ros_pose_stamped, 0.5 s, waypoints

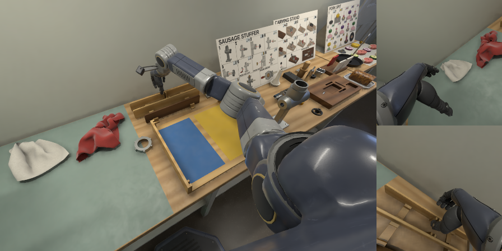R 732 -235 949, 0 0 -100, 100 1 0, 44, tips 15 17 124, 21 76 125, 4 76 125, -12 77 122, -28 79 109. L 487 359 1114, 0 0 -100, -100 0 0, 96, tips 15 12 123, 21 -106 124, 4 -106 125, -13 -107 122, -28 -104 102. Base. Head -30 50. Camera 101 -38 1436, 56 -32 -77, -50 -87 0
right_pose: {position: {x: 0.7316, y: -0.2351, z: 0.9485}, orientation: {x: 0.704, y: 0.710, z: -0.002, w: 0.000}}
right_gripper: {position: 0.0437}
right_thumb: {thumb_x: 0.0152, thumb_y: 0.0174, thumb_z: 0.1244}
right_index: {index_x: 0.0208, index_y: 0.0763, index_z: 0.1254}
right_middle: {middle_x: 0.0042, middle_y: 0.0759, middle_z: 0.1253}
right_ring: {ring_x: -0.0123, ring_y: 0.0772, ring_z: 0.1216}
right_little: {little_x: -0.0276, little_y: 0.0793, little_z: 0.1094}
left_pose: {position: {x: 0.4869, y: 0.3593, z: 1.1140}, orientation: {x: 0.707, y: -0.707, z: -0.001, w: 0.001}}
left_gripper: {position: 0.0960}
left_thumb: {thumb_x: 0.0151, thumb_y: 0.0120, thumb_z: 0.1231}
left_index: {index_x: 0.0211, index_y: -0.1057, index_z: 0.1242}
left_middle: {middle_x: 0.0040, middle_y: -0.1062, middle_z: 0.1253}
left_ring: {ring_x: -0.0125, ring_y: -0.1069, ring_z: 0.1215}
left_little: {little_x: -0.0281, little_y: -0.1044, little_z: 0.1022}
base: {forward: 0.0000, left: 0.0000, turn_left: 0.000}
head: {pan: -0.523, tilt: 0.872}

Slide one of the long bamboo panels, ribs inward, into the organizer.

right_pose: {position: {x: 0.7318, y: -0.2353, z: 0.9213}, orientation: {x: 0.704, y: 0.710, z: -0.002, w: 0.000}}
right_gripper: {position: 0.0338}
right_thumb: {thumb_x: 0.0152, thumb_y: 0.0252, thumb_z: 0.1234}
right_index: {index_x: 0.0208, index_y: 0.0710, index_z: 0.1244}
right_middle: {middle_x: 0.0042, middle_y: 0.0729, middle_z: 0.1253}
right_ring: {ring_x: -0.0122, ring_y: 0.0733, ring_z: 0.1217}
right_little: {little_x: -0.0276, little_y: 0.0764, little_z: 0.1094}
left_pose: {position: {x: 0.4871, y: 0.3594, z: 1.1140}, orientation: {x: 0.707, y: -0.707, z: 0.000, w: 0.000}}
base: {forward: -0.0002, left: -0.0001, turn_left: 0.000}
